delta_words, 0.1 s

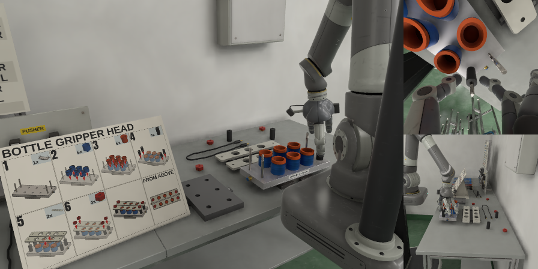R 401 428 966, 16 99 -2, 34 -3 94, 39, tips 0 -33 176, 30 124 157, 0 30 178, -30 124 157. Base. Camera 524, -1 36 93, 100 4 0

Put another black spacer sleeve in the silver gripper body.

R up 4 open 1t500500500i500500500m500501500r500500499 B500500500
